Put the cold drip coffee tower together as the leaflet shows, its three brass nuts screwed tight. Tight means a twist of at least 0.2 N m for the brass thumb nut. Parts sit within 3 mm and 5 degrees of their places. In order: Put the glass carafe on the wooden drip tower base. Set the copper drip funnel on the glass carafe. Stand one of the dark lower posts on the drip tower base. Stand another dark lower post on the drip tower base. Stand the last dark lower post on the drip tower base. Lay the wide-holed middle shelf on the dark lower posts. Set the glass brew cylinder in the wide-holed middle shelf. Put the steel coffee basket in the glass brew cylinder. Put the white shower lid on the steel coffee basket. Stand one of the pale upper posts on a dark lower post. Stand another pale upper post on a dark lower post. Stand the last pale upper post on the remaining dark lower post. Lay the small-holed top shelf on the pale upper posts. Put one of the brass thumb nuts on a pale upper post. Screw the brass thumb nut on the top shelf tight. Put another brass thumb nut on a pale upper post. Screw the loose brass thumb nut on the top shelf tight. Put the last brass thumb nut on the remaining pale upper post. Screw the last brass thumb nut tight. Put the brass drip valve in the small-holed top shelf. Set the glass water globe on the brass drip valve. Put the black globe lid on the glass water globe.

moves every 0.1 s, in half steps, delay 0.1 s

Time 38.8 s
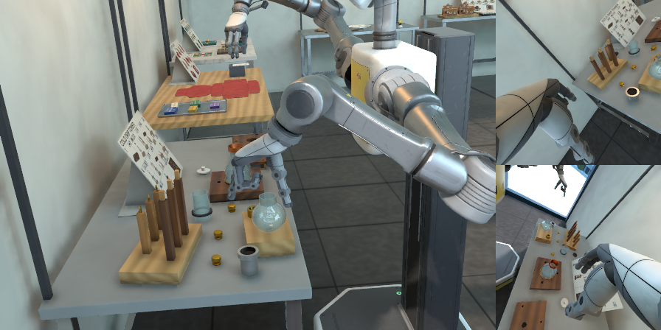C520 R490563727500600500457500410073t511506634i526595636m507595636r489543571e580538758 L500601478500600500593500463073t509510633i517388634m506453580r489457572e598593456

hold
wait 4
L498498504t500498501i499502501
L485498522t501494501i500509502
L470498544500498500500t502491500i500512501
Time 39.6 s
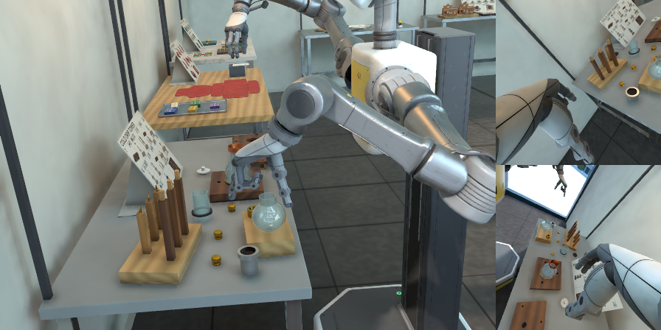C520 R490563727500600500457500410073t511506634i526595636m507595636r489543571e580538758 L500601478500600500593500463073t509510633i516388634m506453580r489457572e598593455

L453494567503496500500t502490500i500513500
L443494582504494502500t501493500i500510499
L437494593504494502500i500509500
L434492601504494502500t501498498i500510500e421440501
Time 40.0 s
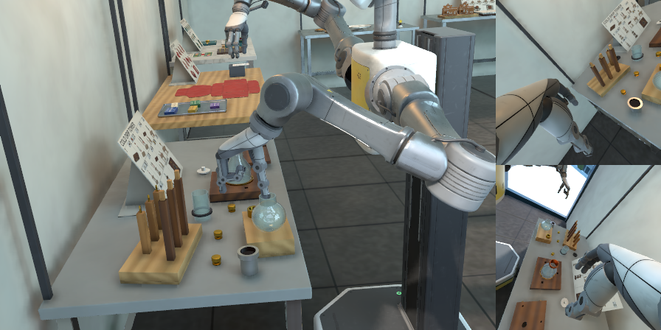C520 R490563727500600500457500410073t511506634i526595636m507595636r489543571e580538758 L490600491501600501594500465053t511498635i516404635m506453580r489457572e589584454

Re499504501 L433492604506492503500t501495500i500511501e405468507
L433492604508490503500t502491500i500511500e388512518
L435492609508492503500t502490500i500510500
L436492610508492503500t502489500i500505500
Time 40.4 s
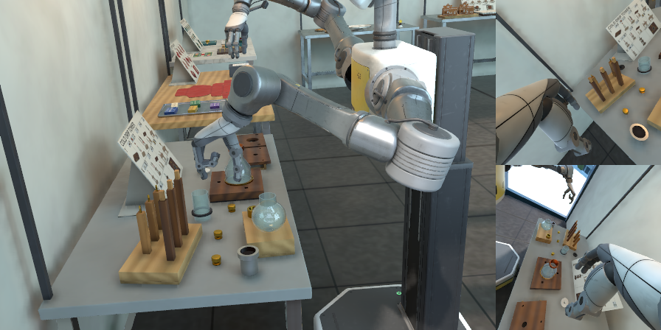C520 R490563727500600500457500410073t511506634i526595636m507595636r489543571e580538758 L476599513501600504596500471042t511493634i516417636m506453580r489457572e569577456

L440494612508490503500t502489500i500504500
L440496612506490503500t502491501
L442500613506490503500t501492501
L445506613507490502500t500495499i501510498m500499499r500500499
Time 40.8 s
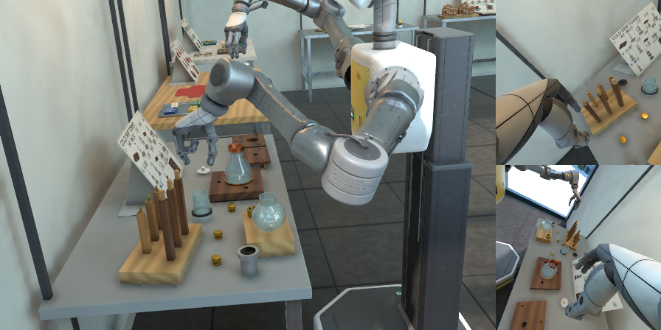C520 R490563727500600500457500410073t511506634i526595636m507595636r489543571e580538758 L462599537501600509598501478026t514480634i517422636m506454580r489457572e542585466

L446514612508490503500t500501500i500501500m500499500r500499500
L448518607507490504500t500499500r500499500
L456522596506492503500m500500501r500500501
L464526581506492503500
